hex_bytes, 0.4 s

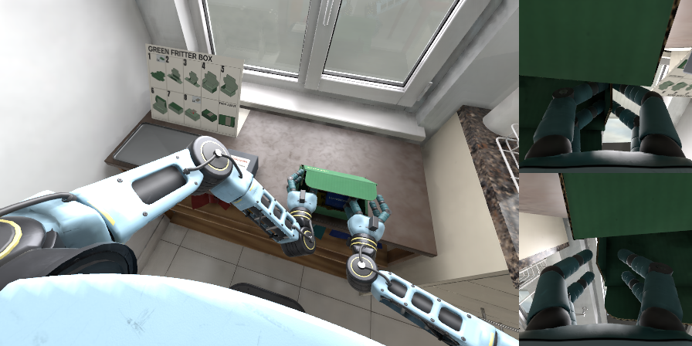R 318 554 278, 37 12 92, -92 -8 38, 33, tips 18 -25 131, 19 24 131, -19 33 131, -19 -25 131. L 142 559 361, 20 12 97, -98 11 19, 0, tips 18 13 129, 19 -2 126, -19 -6 127, -19 8 128. Base. Head 17 56. Camera 1408, 0 83 56, 100 0 0

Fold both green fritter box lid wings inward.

73B4AF745AECACDA3A9BD7FF7B58068008417FF8008148018007B3809800800800800800800FFF800800800800800800800800800800800800800800800800800
